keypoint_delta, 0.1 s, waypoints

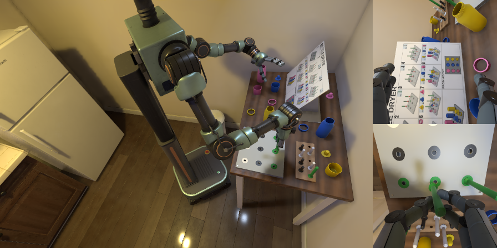R 282 875 490, 0 100 0, 32 0 95, 0, tips 0 -8 144, 12 12 147, -12 -1 143. L 353 779 920, 49 44 -76, -46 86 20, 126, tips 0 75 145, 12 -74 147, -12 -74 147. Base. Camera 994, -18 77 61, 97 23 0

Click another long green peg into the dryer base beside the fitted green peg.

R500504499500501503500501503t500516491i500478489m500494497 L500500501 B500500500
